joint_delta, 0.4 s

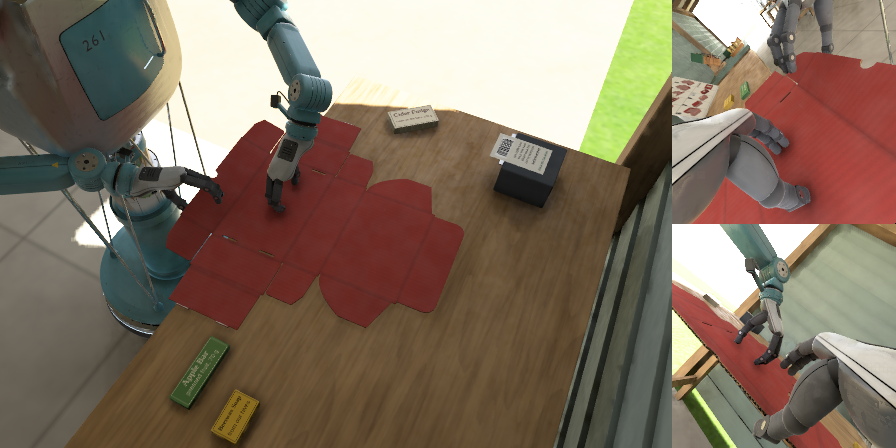R joints -26 23 -34 118 -75 -21 79, 315 -86 824, 58 21 -79, 74 27 61, 74, tips 15 0 124, 21 89 125, 4 89 125. L joints 43 18 -56 77 69 -63 -53, 444 26 797, 1 0 -100, 0 100 0, 60, tips 14 -9 124, 21 -85 125, 4 -85 125. Torso joints 347. Base. Camera 857 -576 1689, -26 52 -81, 90 43 0

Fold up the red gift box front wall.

R536537472557634444392483t500509501i500500500m500500500 L497499499491503503491498t500498500i500500500m500499501 B500500500
